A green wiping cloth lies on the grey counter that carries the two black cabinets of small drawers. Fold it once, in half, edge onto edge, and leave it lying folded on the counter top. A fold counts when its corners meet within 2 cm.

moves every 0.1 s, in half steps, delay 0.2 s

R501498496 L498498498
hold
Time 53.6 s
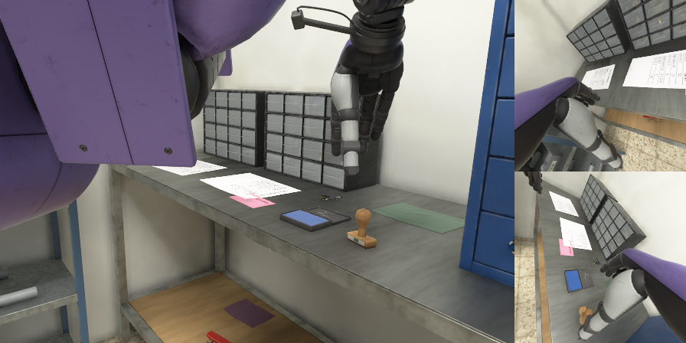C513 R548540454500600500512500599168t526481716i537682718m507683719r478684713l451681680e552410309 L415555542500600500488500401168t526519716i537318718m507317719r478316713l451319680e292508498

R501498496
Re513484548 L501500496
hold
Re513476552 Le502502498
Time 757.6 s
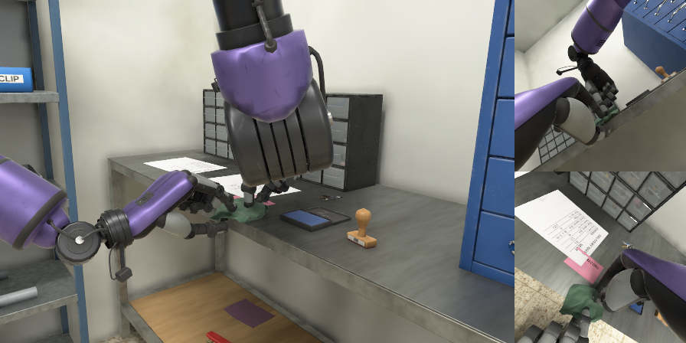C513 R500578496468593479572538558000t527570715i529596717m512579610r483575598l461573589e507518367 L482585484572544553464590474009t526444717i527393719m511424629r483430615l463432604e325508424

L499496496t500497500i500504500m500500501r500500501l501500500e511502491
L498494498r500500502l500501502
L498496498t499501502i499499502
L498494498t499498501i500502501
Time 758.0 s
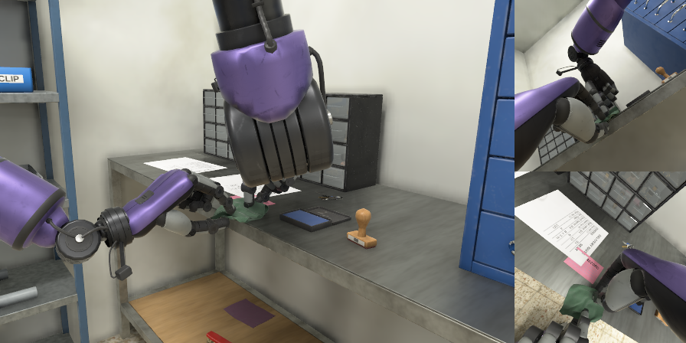C513 R500578496468593479572538558000t527570715i529596717m512579610r483575598l461573589e507519368 L482585484572544553464590474001t527439717i528399719m511424630r483430615l463432604e323510422

Lt500496500i500503500
Lt501492498i502509498m500500498r500500498l501499498
L499496496t502484495i503517494m500501494r500500495l501499495
Lt502479493i504522492r500500495
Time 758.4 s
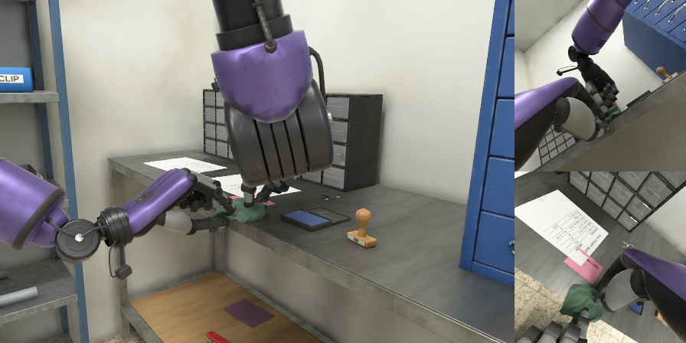C513 R500578496468593479572538558000t527570715i529596717m512579610r483575598l461573589e507518368 L482584484573544553464590474000t526436718i528401720m511424630r483430616l462432605e323510422

Lm500500494r500500495l501499496
Lm500500494r500500495l501499496
Lt501482494m500500494r500499495l501499496
Lm500500495r500499495l501499496
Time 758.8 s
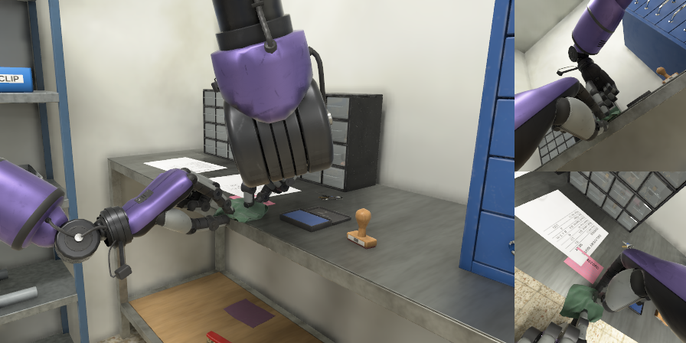C513 R500578496468593479572538558000t527570715i529596717m512579610r483575598l461573589e507518368 L482584484573544553464590474000t527431716i529407718m511424623r483430609l463430599e322510422

Lm500500495r499499495l500499496
Lm500500495r499499495l500499496
Lt501482494i503519493m500499495r499499496l500499496
Lr500498497l500499497
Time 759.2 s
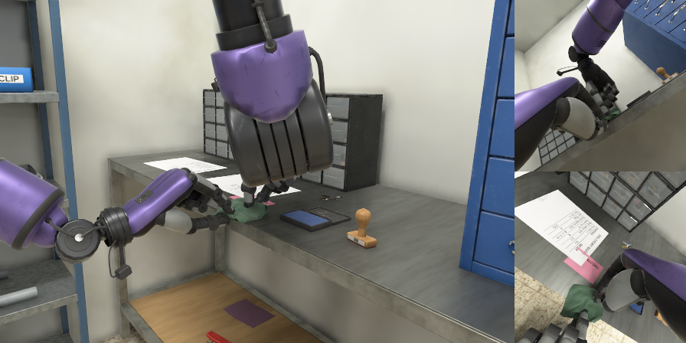C513 R500578496468593479572538558000t527570715i529596717m512579610r483575598l461573589e507518368 L482584484573544553464590474000t527431716i529407719m511424615r483429602l462429592e322510422

Lt501481494m500498497r500498498l500498498
Lm500498498r499497498
hold
Li503520492r499498499
hold
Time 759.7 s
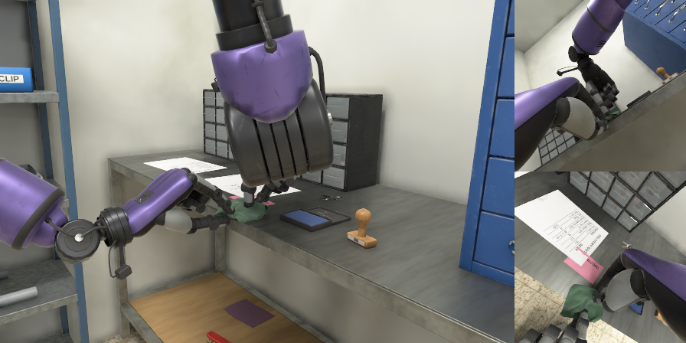C513 R500578496468593479572538558000t527570715i529596717m512579610r483575598l461573589e507518368 L482584484573544553464590474000t527431717i530407719m511421610r482425598l461426589e322510422

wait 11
L500494498
L500492498
L498488498
L499486496t501481493
L498484498
L498482498
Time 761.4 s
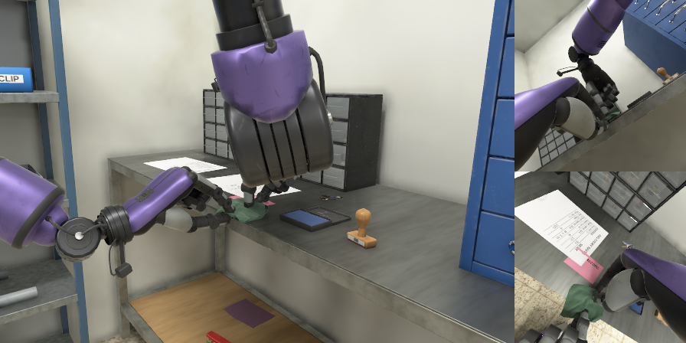C513 R500578496468593479572538558000t527570715i529596717m512579610r483575598l461573589e507518368 L482582484572544553464590474000t527431717i530407719m511421610r482425598l461426589e321510423

L498484498
L500482498
L500482498
L501482496
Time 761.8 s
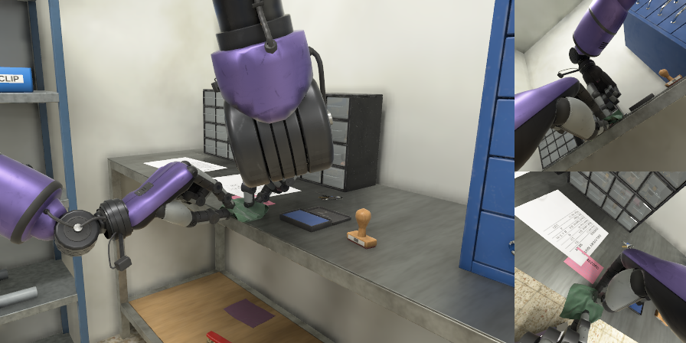C513 R500578496468593479572538558000t527570715i529596717m512579610r483575598l461573589e507518368 L482580484572545553464590474000t527431717i530407719m511421610r482425598l461426589e318510424

L501486496
L498488498
hold
hold
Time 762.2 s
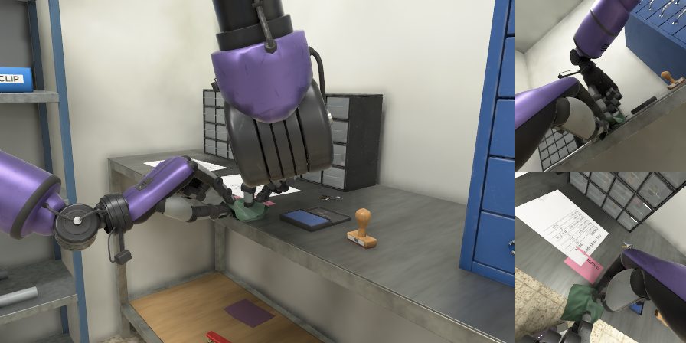C513 R500578496468593479572538558000t527570715i529596717m512579610r483575598l461573589e507518368 L482577484572544553464590474000t527431717i530407719m511421610r482425598l461426589e316510424

hold
hold
hold
hold
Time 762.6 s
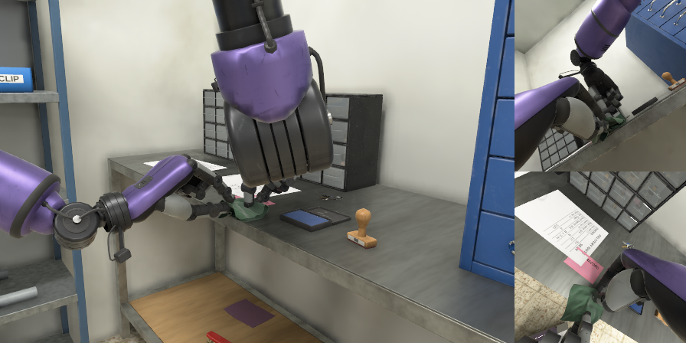C513 R500578496468593479572538558000t527570715i529596717m512579610r483575598l461573589e507518368 L482576484573544553464590474000t527431717i530407719m511421610r482425598l461426589e316510425

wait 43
L501498496
L503498494502498498500
L503498492503498496500
L505498491503500496500
L509496491503500496500
